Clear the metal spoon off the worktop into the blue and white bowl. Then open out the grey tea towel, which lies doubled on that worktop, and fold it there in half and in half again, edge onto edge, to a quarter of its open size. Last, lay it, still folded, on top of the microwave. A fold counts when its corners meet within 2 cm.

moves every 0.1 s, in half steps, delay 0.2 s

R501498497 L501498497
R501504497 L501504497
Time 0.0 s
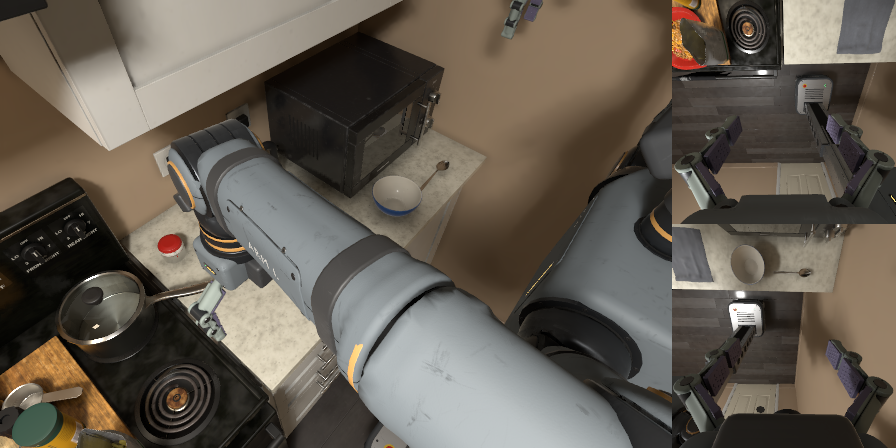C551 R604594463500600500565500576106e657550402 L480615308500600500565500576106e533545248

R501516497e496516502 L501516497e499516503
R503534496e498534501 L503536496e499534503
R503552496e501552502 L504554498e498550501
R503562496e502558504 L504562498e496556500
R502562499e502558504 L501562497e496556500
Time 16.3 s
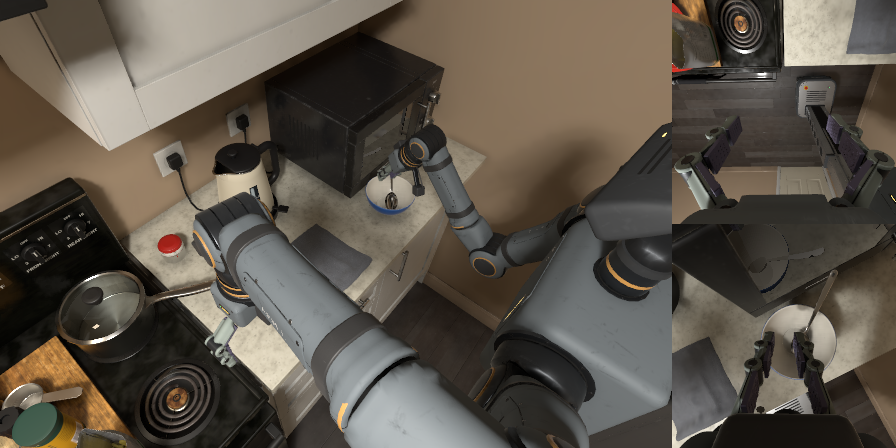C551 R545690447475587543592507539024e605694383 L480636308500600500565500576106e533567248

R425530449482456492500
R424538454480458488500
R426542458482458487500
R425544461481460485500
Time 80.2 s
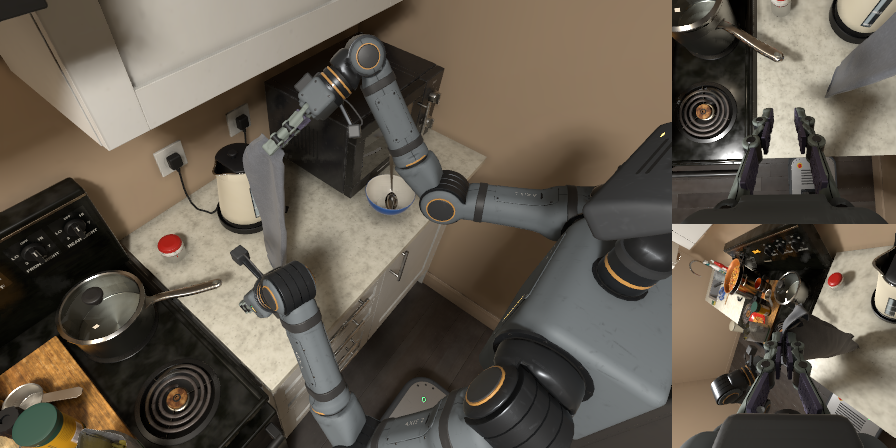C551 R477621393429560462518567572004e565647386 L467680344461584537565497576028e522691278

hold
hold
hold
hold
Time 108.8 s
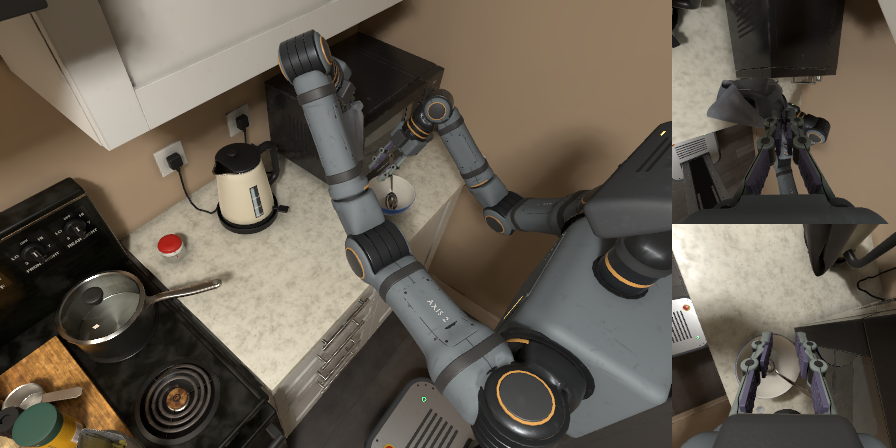C551 R539682444450586496450475583031e618683409 L511616425532571563546430555003e525634342

hold
hold
hold
hold
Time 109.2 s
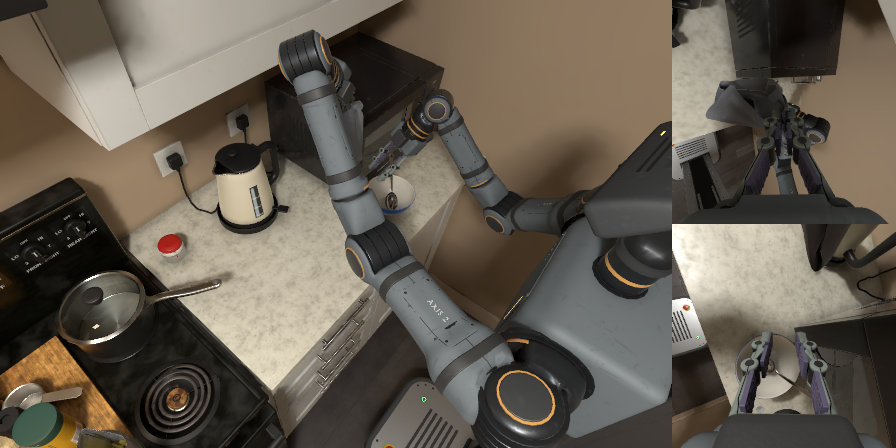C551 R539682444450586496450475583031e618683409 L511616425532571563546430555003e525634342

hold
hold
hold
hold
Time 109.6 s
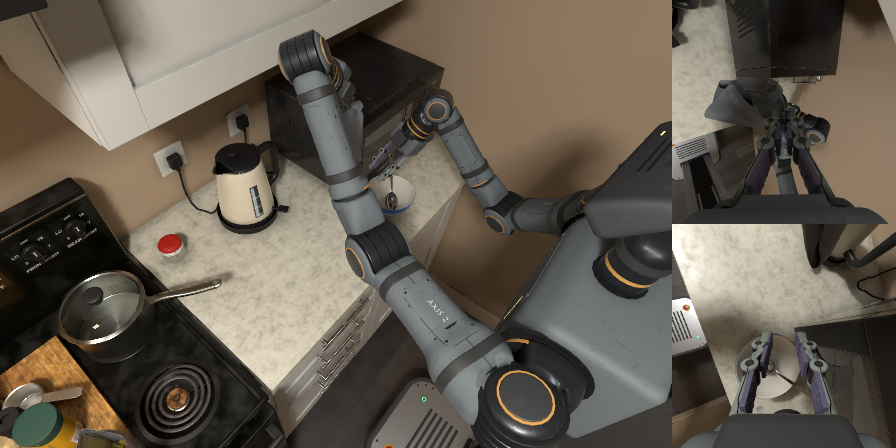C551 R539682444450586496450475583031e618683409 L511616425532571563546430555003e525634342

hold
hold
hold
hold
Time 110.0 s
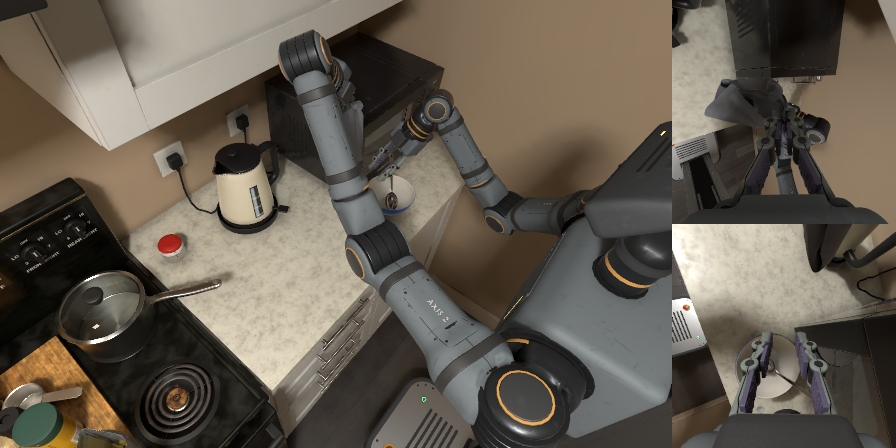C551 R539682444450586496450475583031e618683409 L511616425532571563546430555003e525634342

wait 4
L499524494503500496500
L496552493504502491500
L493586490506504486500
L490602490506506481500
L489614488507506483500
L489616488506506486500
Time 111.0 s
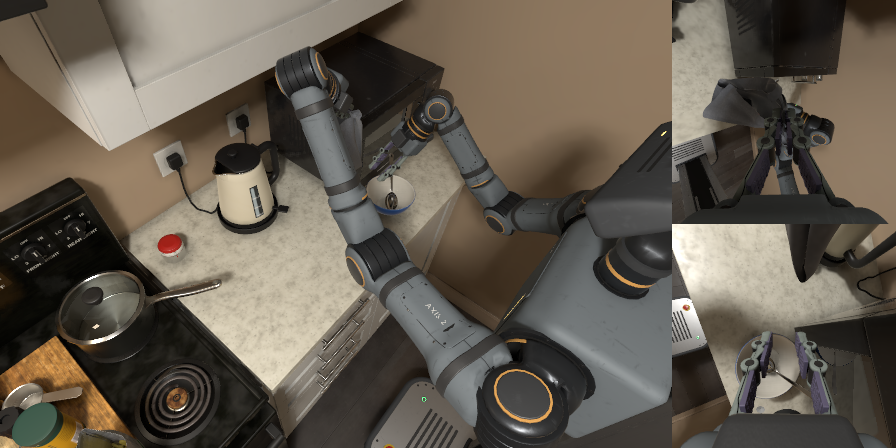C551 R539682444450586496450475583031e618683409 L511623424535568564544428553003e525641341

L491618487506504490500
L488614486503504494500
L483612482497504499500
L479606477493504504500
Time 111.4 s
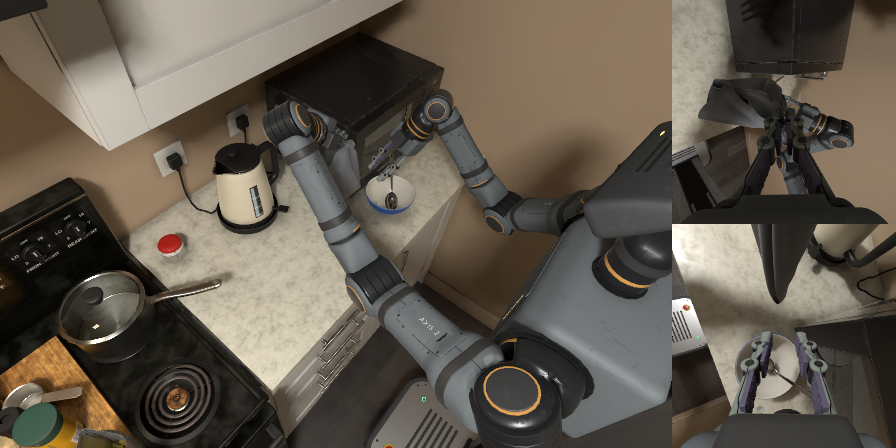C551 R538682444450586496450475583031e618683409 L509640423542563565540422549003e527656337

L474602473487504509500
L472596469481504515500
L469590467476504519500
L467588463473502521500
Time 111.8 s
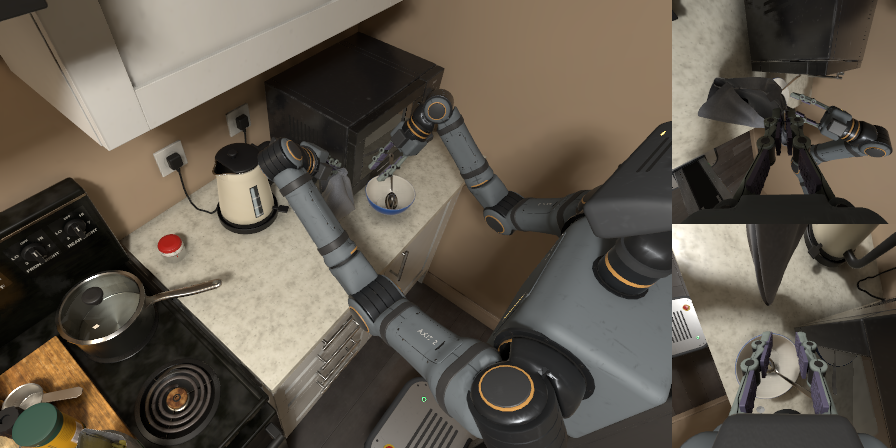C551 R539682444450586496450475583031e618683409 L505661420544564563541424550003e528666333

L464586462471502522500
L463586461469502523500
L463580461469502523500
L461576462471502522500
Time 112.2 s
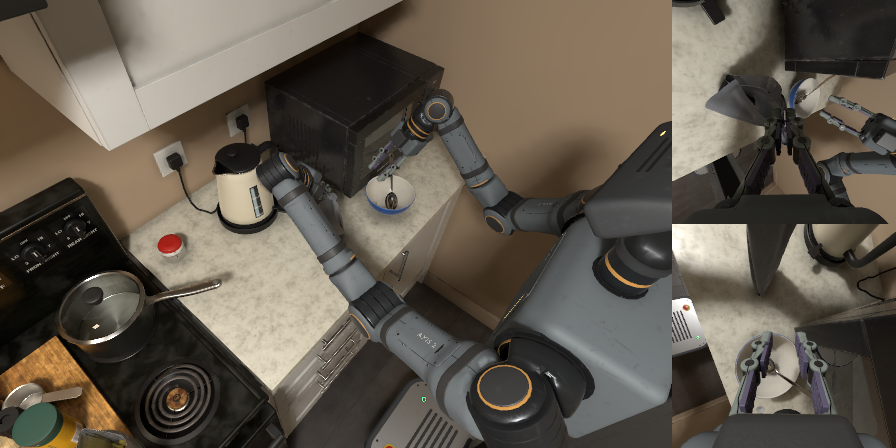C551 R539682444450586496450475583031e618683409 L500676415537577552550436559003e529668331

L461572460471502522500
L461570460471502522500
L460568458469500523500
L460566458471500522500
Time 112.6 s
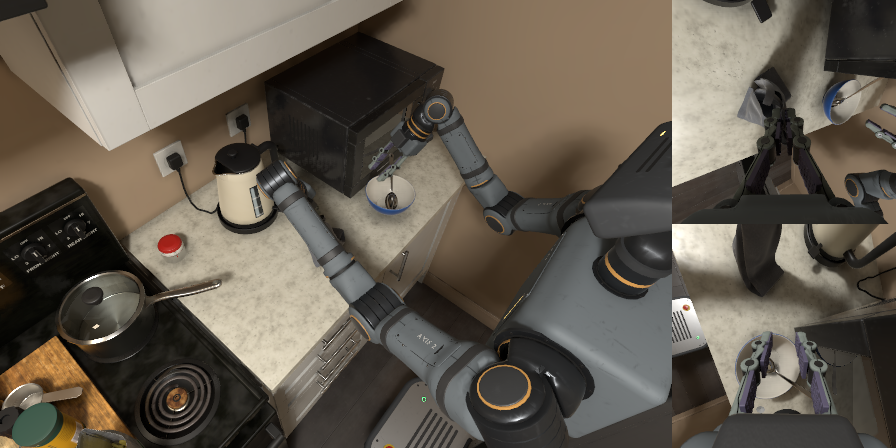C551 R539682444450586496450475583031e618683409 L493690409527589537557454568003e529668331

L461564460473500521500
L463560461476500519500
L465554464480500518500
L468550465483500516500
